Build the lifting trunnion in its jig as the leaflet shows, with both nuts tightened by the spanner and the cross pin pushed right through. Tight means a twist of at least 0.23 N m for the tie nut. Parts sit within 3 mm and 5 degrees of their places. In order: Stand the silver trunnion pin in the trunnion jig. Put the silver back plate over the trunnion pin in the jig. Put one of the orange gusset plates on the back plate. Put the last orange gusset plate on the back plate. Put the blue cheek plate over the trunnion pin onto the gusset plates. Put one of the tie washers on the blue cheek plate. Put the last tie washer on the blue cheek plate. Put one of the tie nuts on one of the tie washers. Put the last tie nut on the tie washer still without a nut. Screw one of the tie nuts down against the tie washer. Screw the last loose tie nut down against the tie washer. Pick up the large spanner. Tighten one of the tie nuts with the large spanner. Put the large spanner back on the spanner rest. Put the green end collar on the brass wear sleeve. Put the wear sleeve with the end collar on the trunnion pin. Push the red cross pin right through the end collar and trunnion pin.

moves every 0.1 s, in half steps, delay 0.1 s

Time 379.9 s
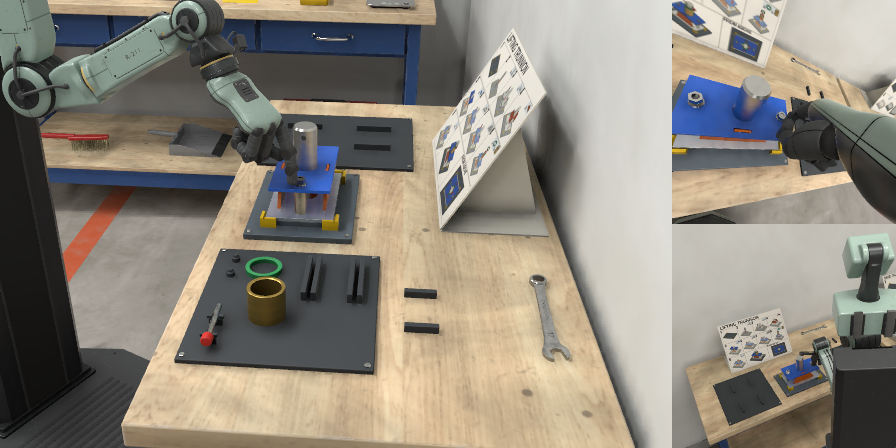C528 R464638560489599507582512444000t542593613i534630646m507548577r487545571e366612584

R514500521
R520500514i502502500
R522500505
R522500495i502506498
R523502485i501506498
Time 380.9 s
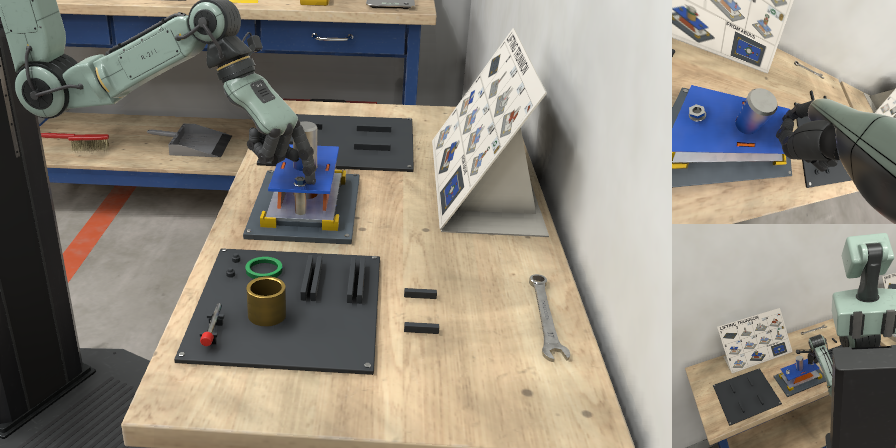C528 R470638558489599507583513445000t542593613i538636644m507548577r487545571e372611582

R476496498
R477498507i499497501
R481498510i500496502
R488500518i501495502
R494502523i502494502
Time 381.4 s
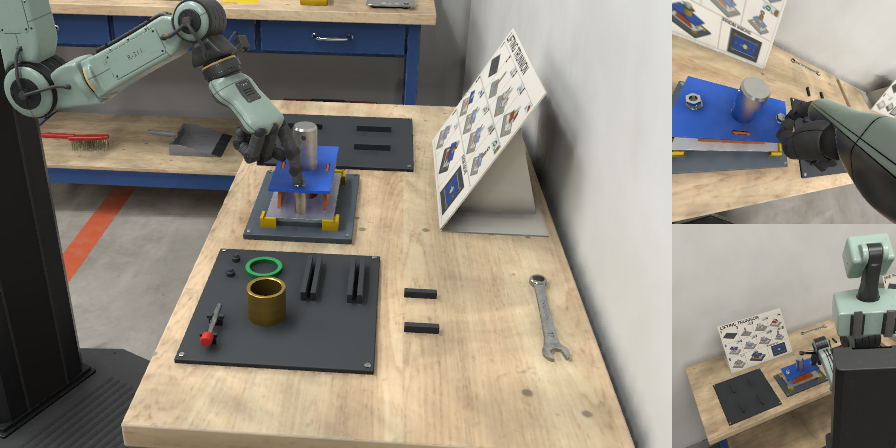C528 R465638558490599507582512444000t542593613i535638643m507548577r487545571e367612584

R498502524i503493503
R501502524i503494502
R501498521i504496502
R497494513i502500500
R496490505i501502499
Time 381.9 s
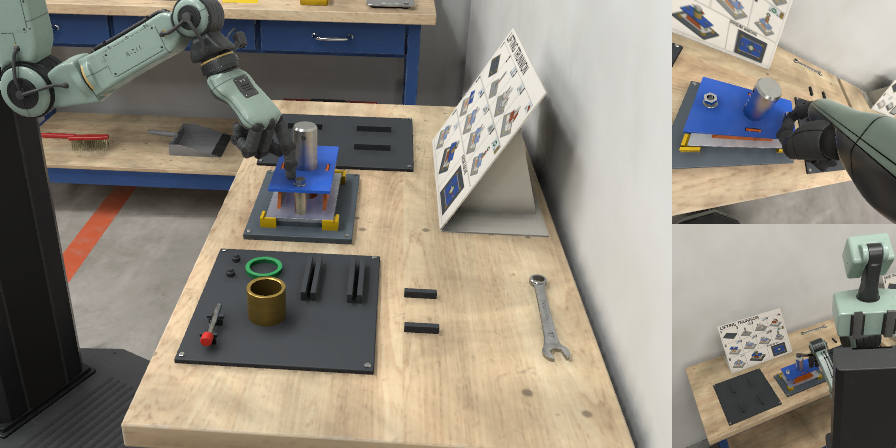C528 R464637564489599506582513445000t542593613i536629646m507548577r487545571e365612584

R497488500
R500490500
hold
R500500500
hold
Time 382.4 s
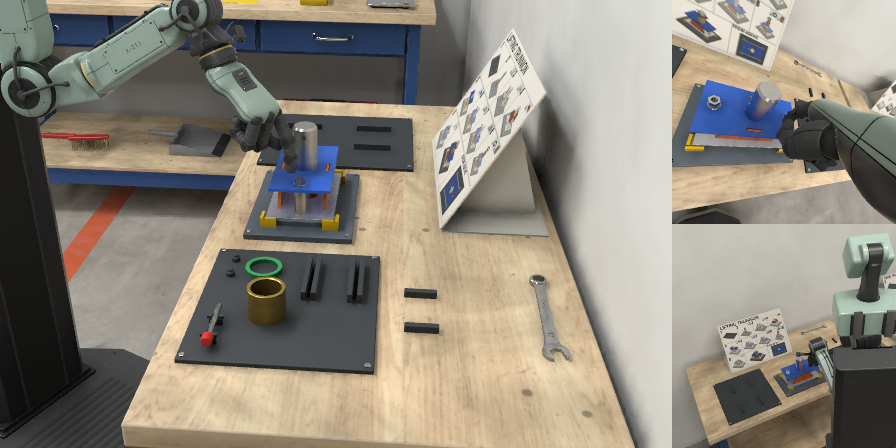C528 R463635564489599507582513445000t542593613i537631645m507548577r487545571e366612584

hold
hold
R503508497
R505514497
R510512500
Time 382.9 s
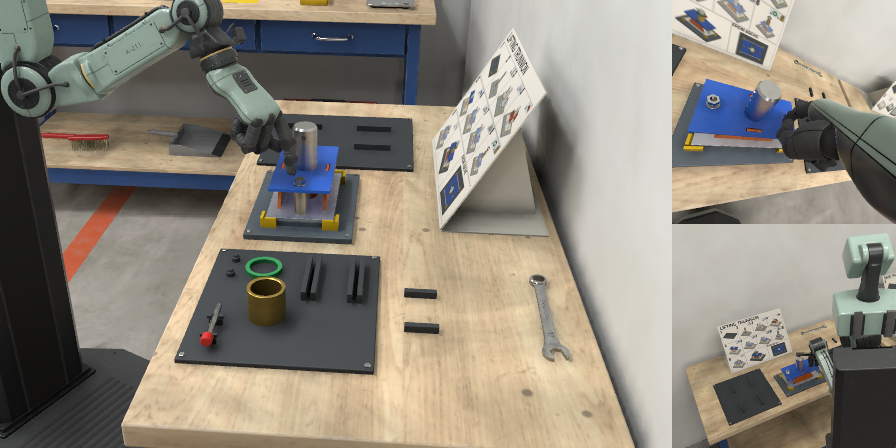C528 R464637564489599507582513445000t542593613i537631645m507548577r487545571e366612584

R515506504501500498500
R520502501
R524500496
R524498489
R520500482i500502500
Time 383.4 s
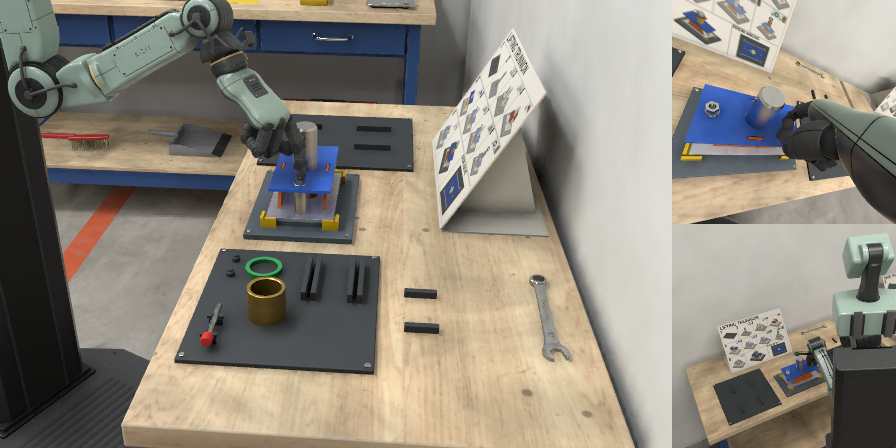C528 R469638564489599507583513445000t542593613i537630645m507548577r487545571e371611583

R512500479
R505502475
R495502478i498501500
R488500483i498501499
R482500490i498498500
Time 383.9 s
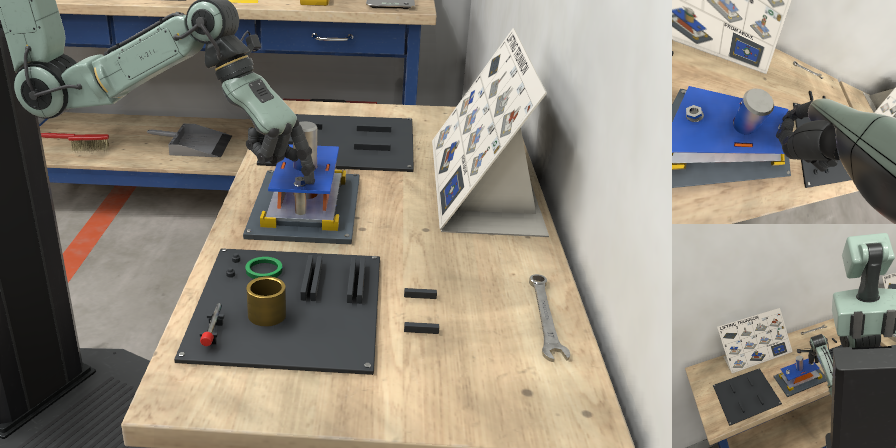C528 R470638558490599507583513445000t542593613i537635644m507548577r487545571e372611582

R478500495
R477500502i500496501
R480500509i500496502
R485502519
R493502525i501496502
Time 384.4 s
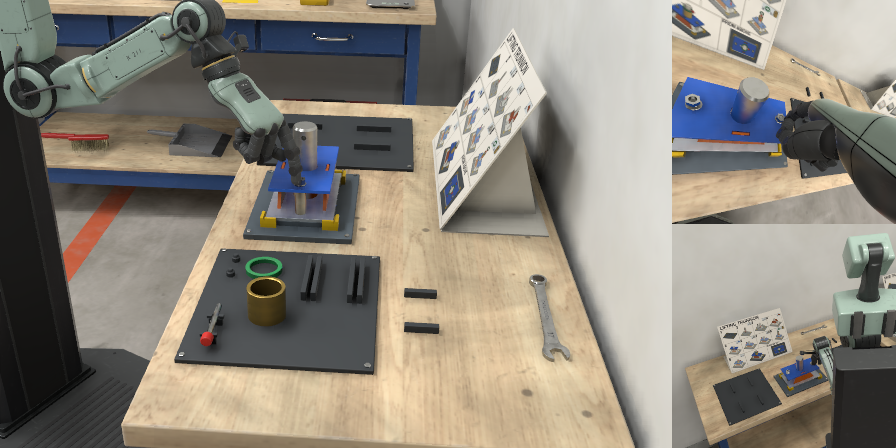C528 R465638559490599507582512444000t542593613i535636644m507548577r487545571e367612583

R501502527i502493503
R511504527i503493503
R520504519
R526502509i505499500
R525498497i505503498
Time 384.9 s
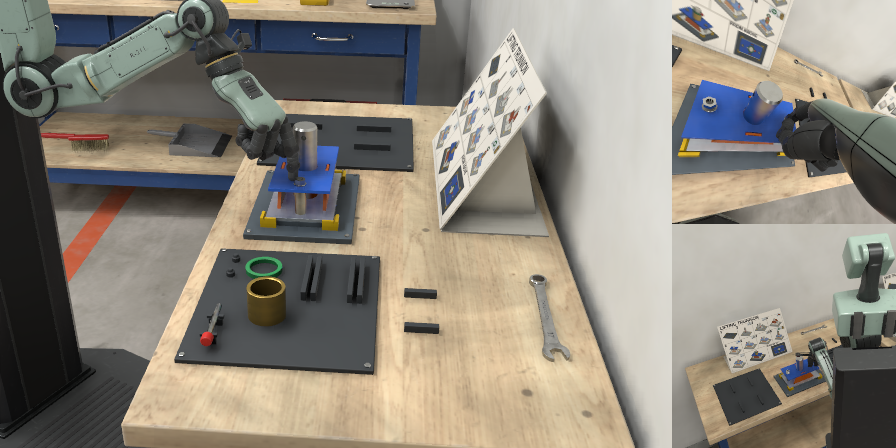C528 R468638564490599507582513445000t542593613i536625648m507548577r487545571e369611583

R521498486i503505498
R514498480
R505498478i499504499
R496500476i499504498
R489500478i498503499
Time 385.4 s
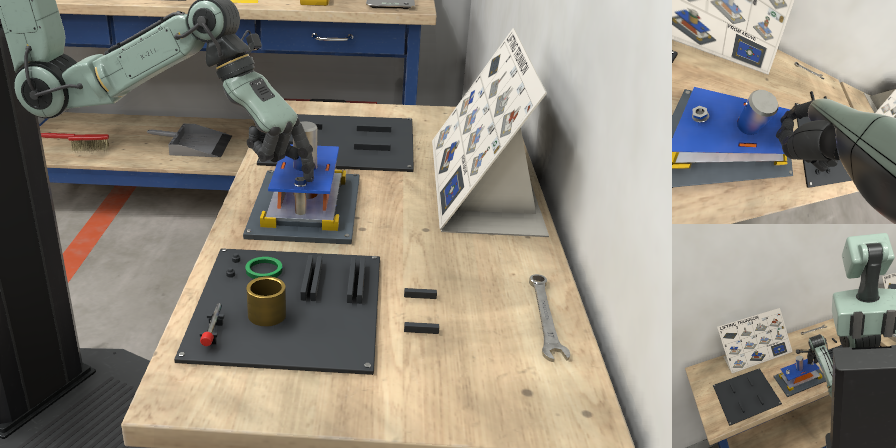C528 R471638559490599507583513446000t542593613i541633644m507548577r487545571e372611582

R481500485i497500500
R477500494i496499501
R476500504
R478500511i497496502
R481502513i499495502
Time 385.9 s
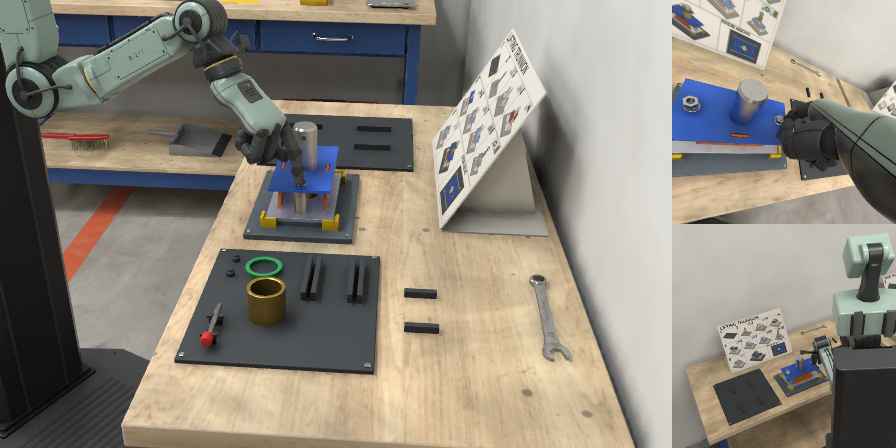C528 R465638558490599507582512445000t542593613i535634644m507548577r487545571e367611583

R484502513
R487498507i502497501
R489494504i502500500
R493490502
R499488502
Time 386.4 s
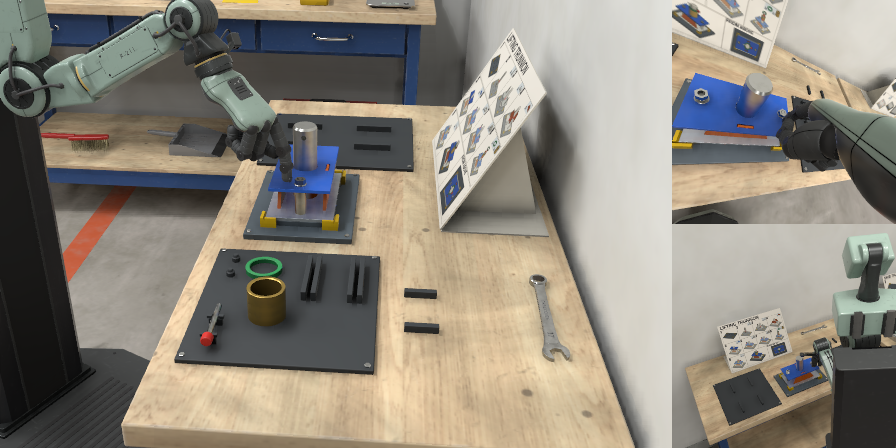C528 R462637560490599507583513445000t542593613i537631646m507548577r487545571e364612584

hold
Ri500501500
hold
hold
R490494512
R479490532500498500500
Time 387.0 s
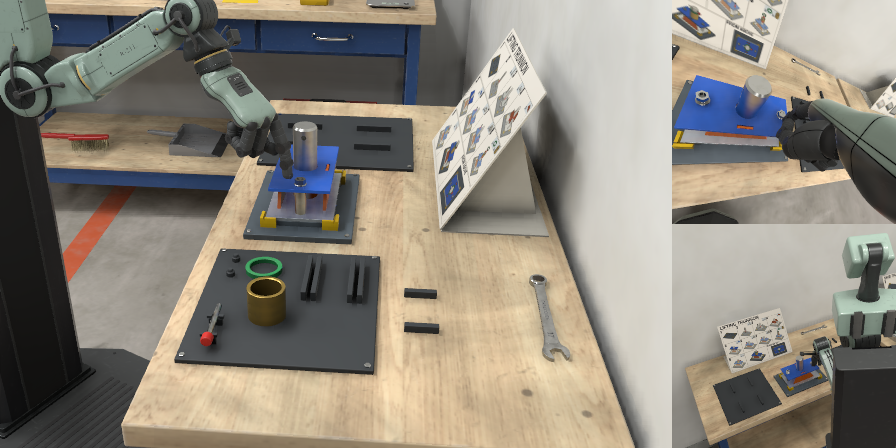C528 R462636560490599507583513445000t542593613i537632646m507548577r487545571e364612584

R470492558500494500500
R470494578500492500500
R479494592500490500500
R494492596502488501500
R521490595502488501500
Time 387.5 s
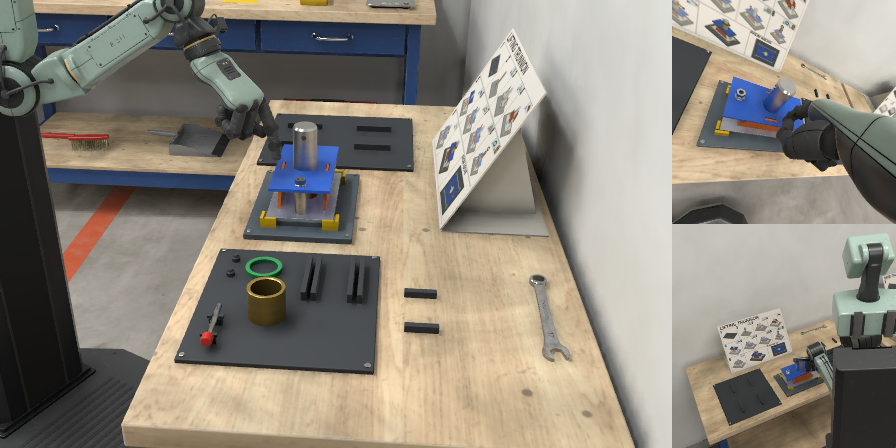C528 R455633580490599506586512451000t542593613i537632646m507548577r487545571e357611584

R546490589502488501500
R560496575502488501500
R564504557502490501500
R548514536
R528522520503498500500
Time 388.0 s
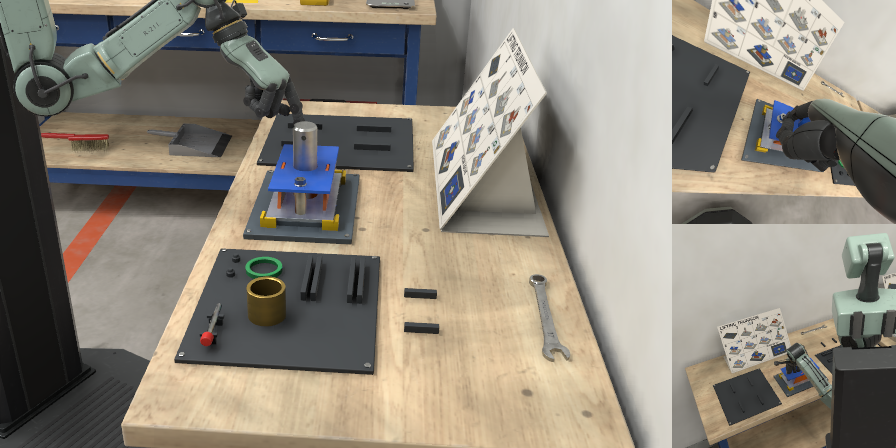C528 R468633600488599504590513459000t542593613i537632646m507548577r487545571e373611587

R511516509
hold
hold
hold
R500504500
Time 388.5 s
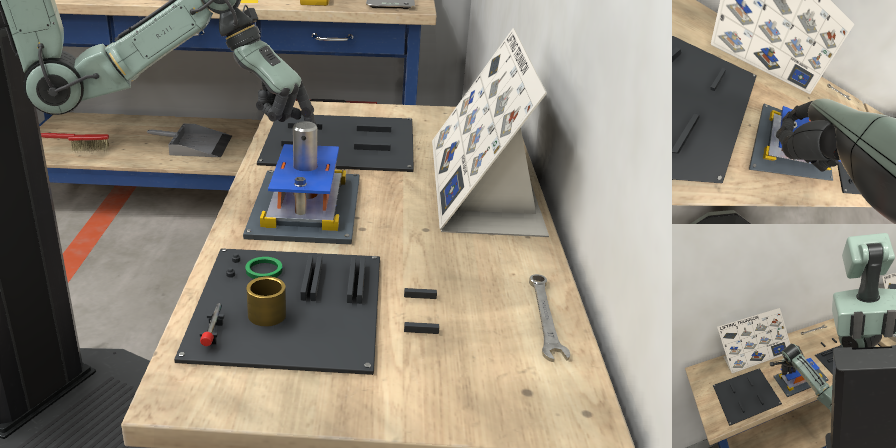C528 R470635602488599505591513460000t542593613i537632646m507548577r487545571e373611587

R500508497500500497500
R505508494
R510506490
R514504486
R514502480
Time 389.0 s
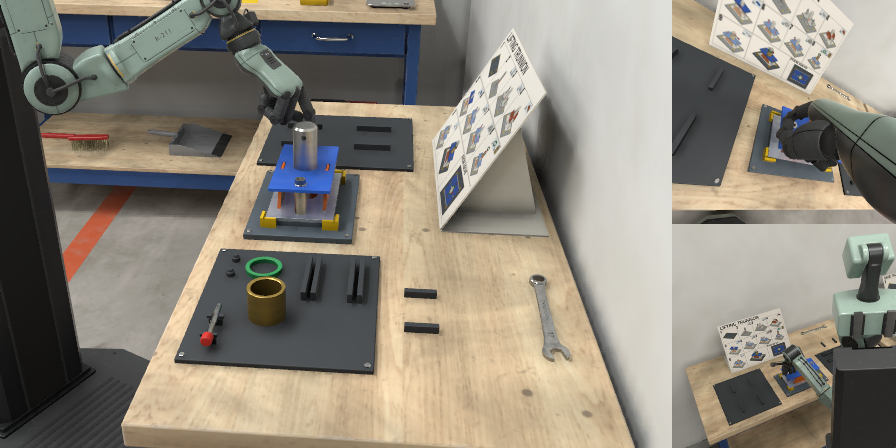C528 R472637600489599505591512460000t542593613i537632646m507548577r487545571e373611587

R507498475500500500500
R500498474i500501499
R492500475
R485502480i498499500
R479500488i499497501
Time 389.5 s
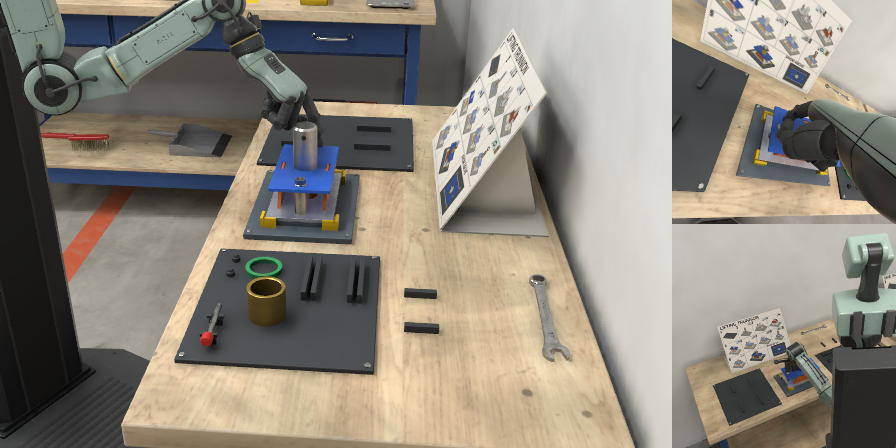C528 R472637594489599505591512460000t542593613i538635644m507548577r487545571e372611586

R475500495
R475498505i500495502
R479498514i500495502
R485498521
R494498526i502496501
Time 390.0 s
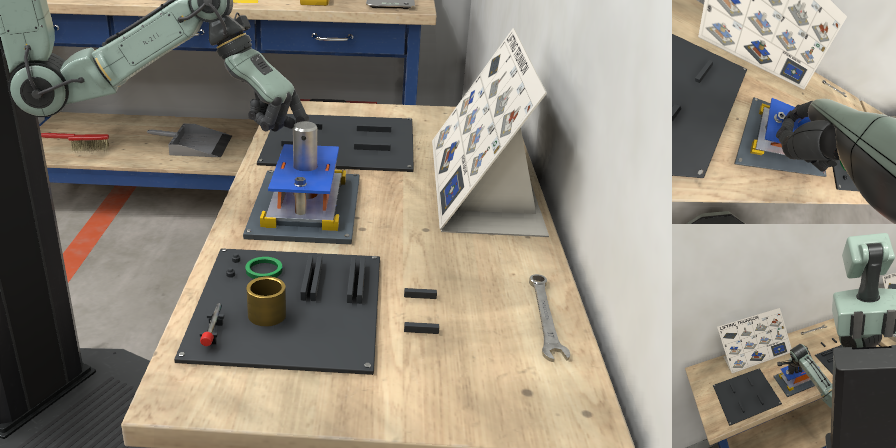C528 R466637594489599505591512459000t542593613i535631645m507548577r487545571e367612585

R505500525
R516500521i504500500
R521500512i501501500
R525500505i501503499
R525500495
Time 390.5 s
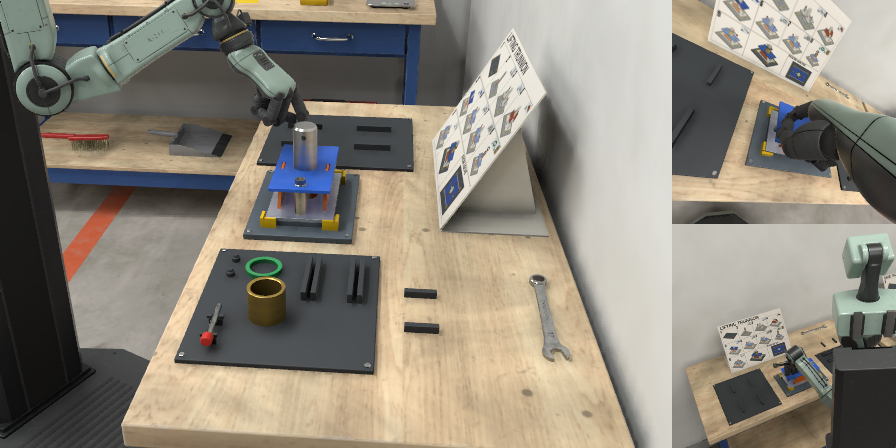C528 R469637599489599505591512460000t542593613i537624647m507548577r487545571e371611586

R523498485i500507498
R515500479i499508498
R506500474i498508497
R494498472i497506498
R486498476i496502499
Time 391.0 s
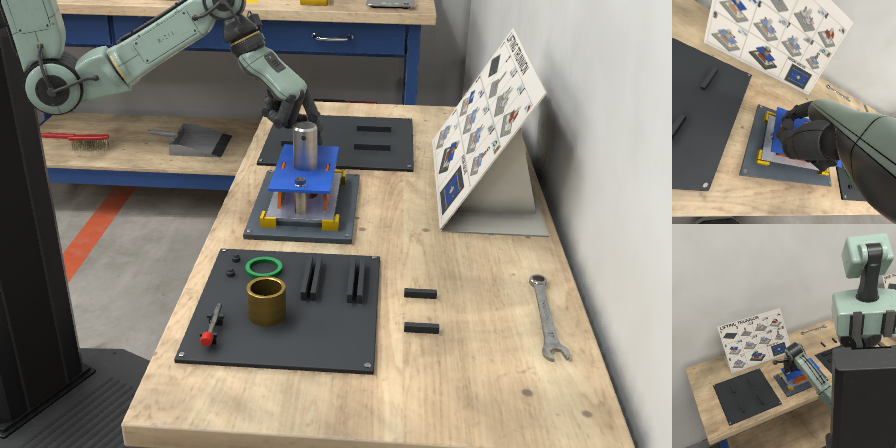C528 R473637595489599505591512461000t542593613i539635644m507548577r487545571e373611586

R480500486i498499500
R477500497i500497501
R478502505i501497502
R481502513i502497502
R486502520i502496502
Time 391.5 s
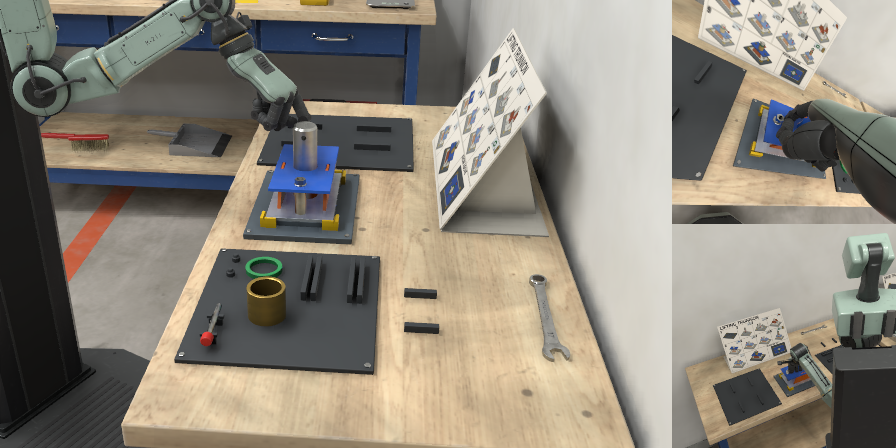C528 R468637593489599505591512460000t542593613i535636644m507548577r487545571e367612585

R493500525i503496501
R504500527
R517500524i504499500
R523502516i503501499
R526502506i503503499
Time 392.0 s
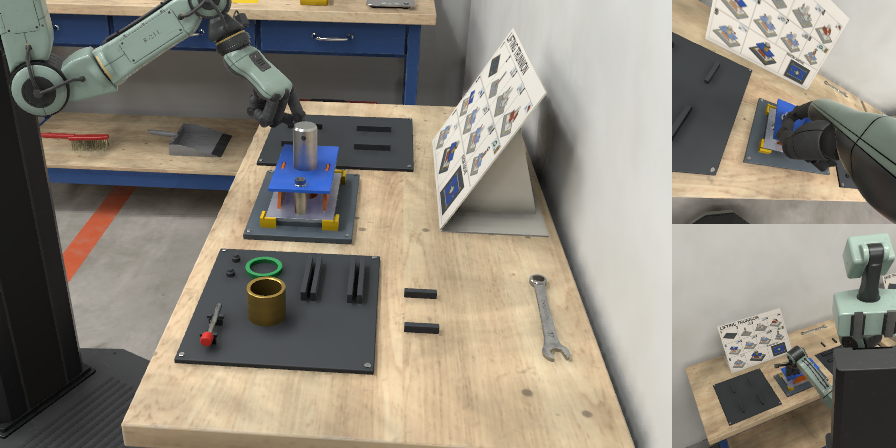C528 R467637599489599505591512459000t542593613i537626647m507548577r487545571e369611586

R527502496
R524500486i500505498
R515500479i499505498
R506500477
R495500475i498503499
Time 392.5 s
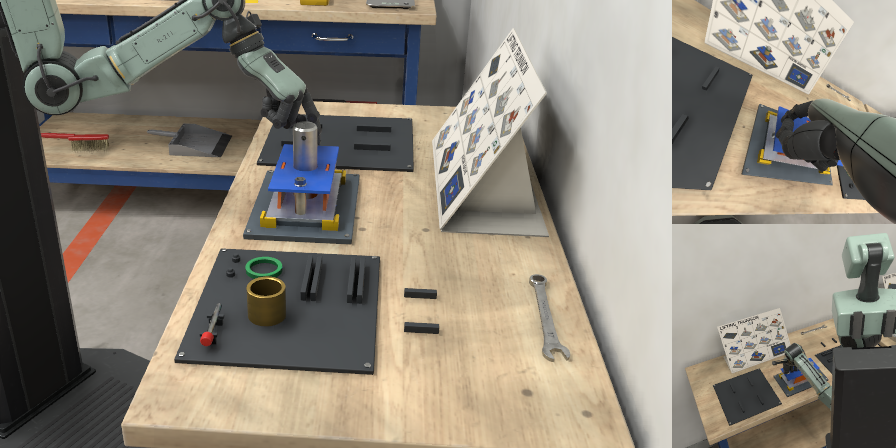C528 R473637596489599505591512461000t542593613i541632644m507548577r487545571e373611586

R486500479i497500500
R480500486i497499501
R475502495i497498501
R478502505i498496502
R481500513i499496502
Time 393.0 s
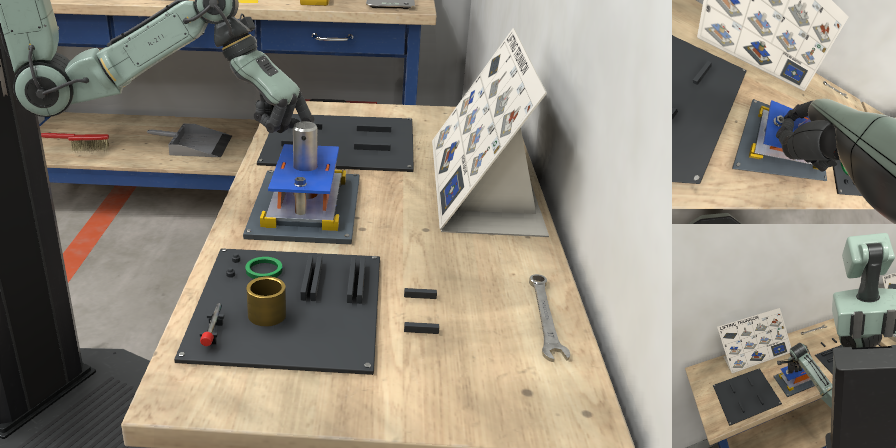C528 R469638592489599505591512460000t542593613i536635644m507548577r487545571e368611585

R489498520i501496502
R495498525
R507500526i503499500
R515500525i503499500
R523500519i506501499
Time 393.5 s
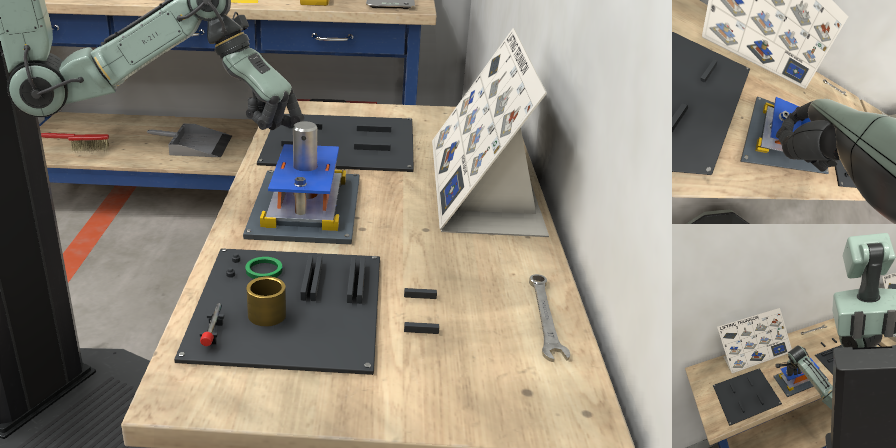C528 R467637597489599505590512459000t542593613i533627647m507548577r487545571e368611586

R528500507i505503499
R525500495i505505498
R523498485
R515500479i500506498
R507500475i500507497
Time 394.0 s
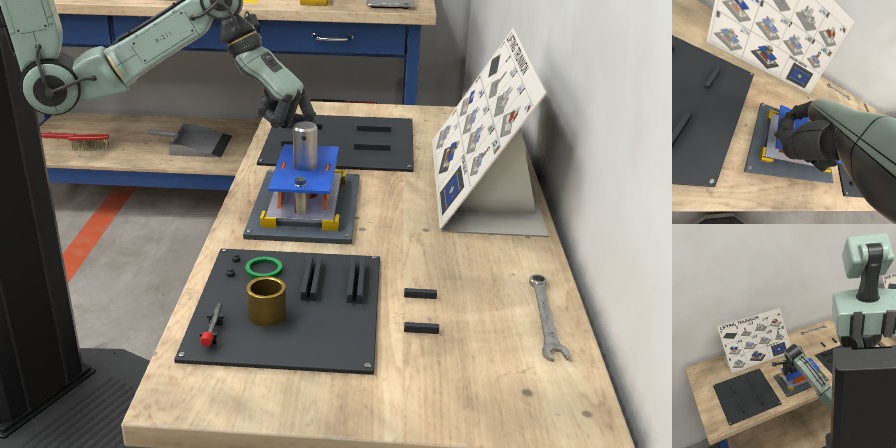C528 R472638598489599505591512461000t542593613i541627647m507548577r487545571e373611586

R497498475i499507497
R488498477i498503499
R480500484i497502500
R477500494i496501500
R479500504i496498501
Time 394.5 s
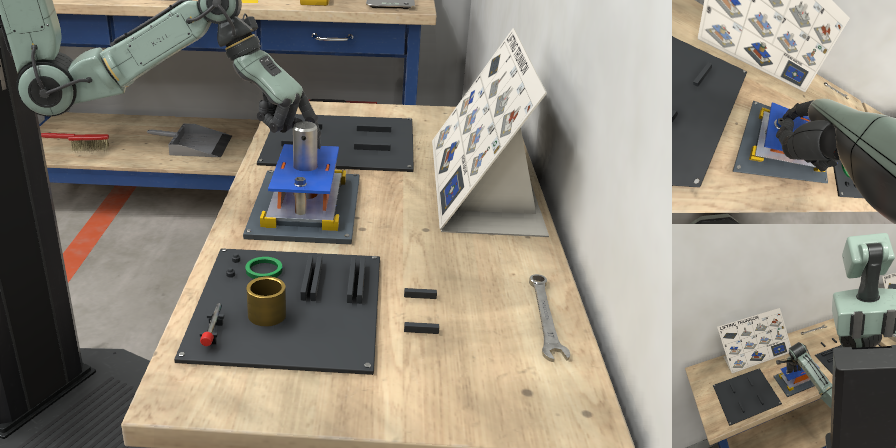C528 R470637592489599505591512460000t542593613i539638642m507548577r487545571e369611585

R483500515
R488500521i500496502
R494500526i501495502
R503500528i502493503
R514502527i504492503
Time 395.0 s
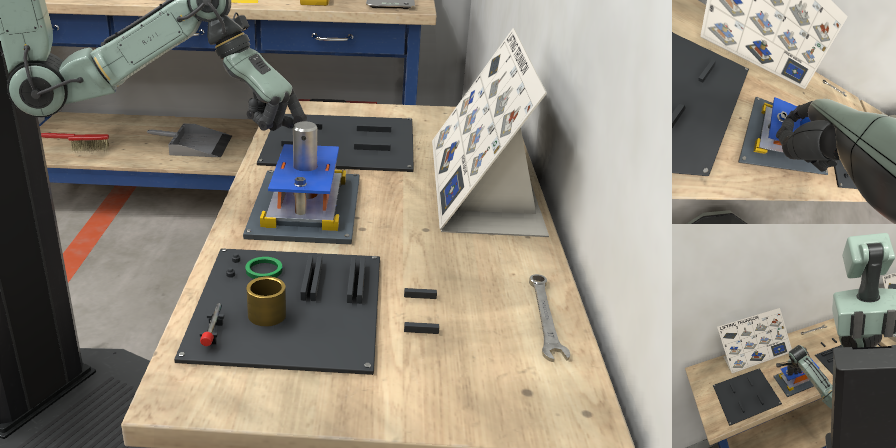C528 R466637596489599505590512458000t542593613i530637643m507548577r487545571e367611585

R521504525i507492503
R526504519i510494502
R530504511i514496502
R530506504i516499501
R525508497i518502500
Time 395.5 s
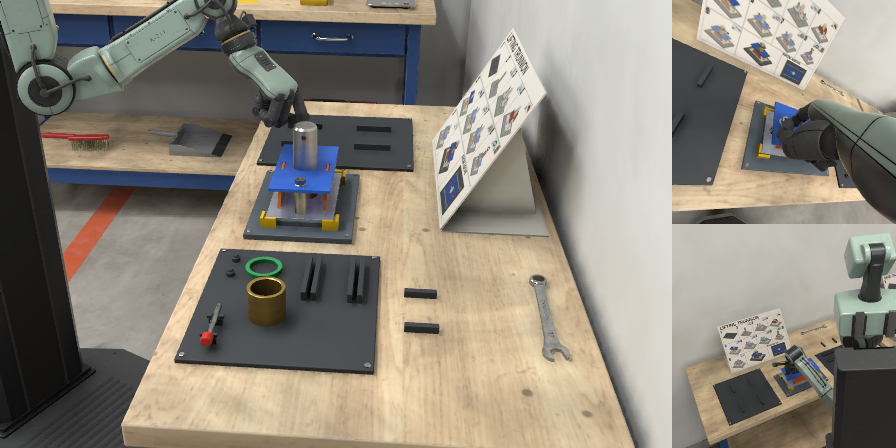C528 R470637597490599504589510455000t542593613i523623647m507548577r487545571e372611586

R519510492i519504499
R510510490i519509497
R502510491i517511497
R494510498i516510497
R491504505i515509496
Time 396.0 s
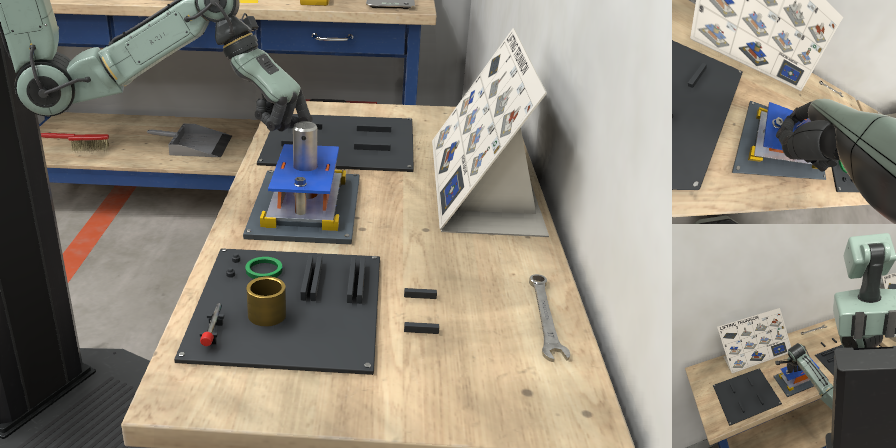C528 R470638592490599505590511457000t542593613i536622648m507548577r487545571e369611585

R487500513i513510495
R486500517i512511494
R493500525i511509495
R499500530
R504498527i509503498
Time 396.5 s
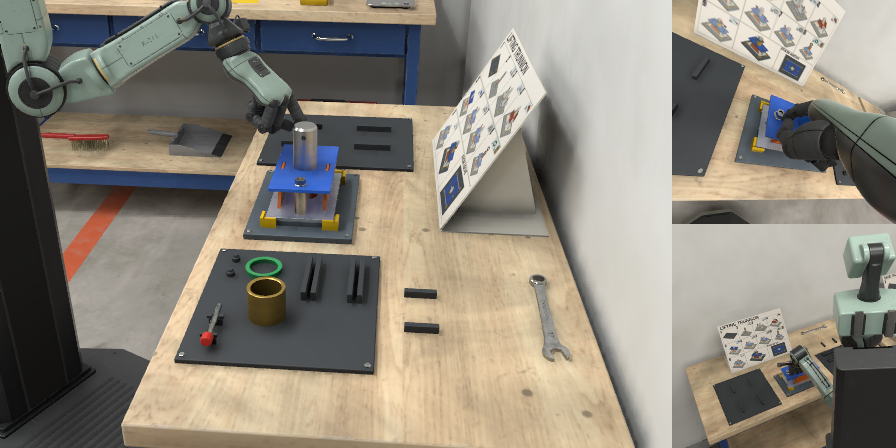C528 R466638594489599505589512456000t542593613i540637643m507548577r487545571e367612585

R506498521
Ri511500499
Ri511497500
R508496512i511496501
R507494498i511495501
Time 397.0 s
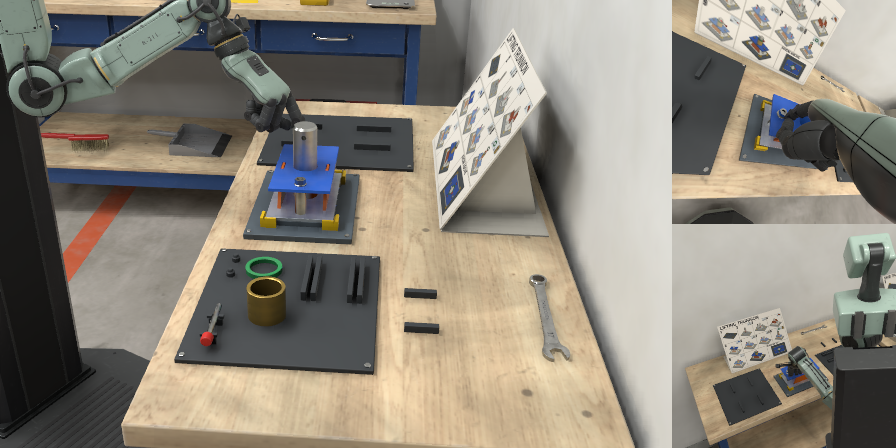C528 R465638595489599505589512455000t542593613i537639642m507548577r487545571e367612585

R505492484
R501490486i510496500
R498490493i507495501
R498488499i503496501
R499488502i501495502
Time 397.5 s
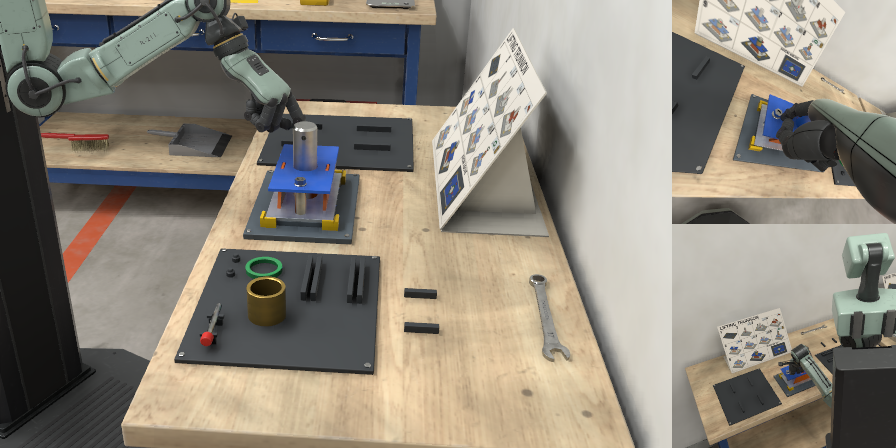C528 R465637591489599505590513458000t542593613i545634644m507548577r487545571e366612585

Ri499496501
Ri496500501
Ri493502500
Ri493502500
hold
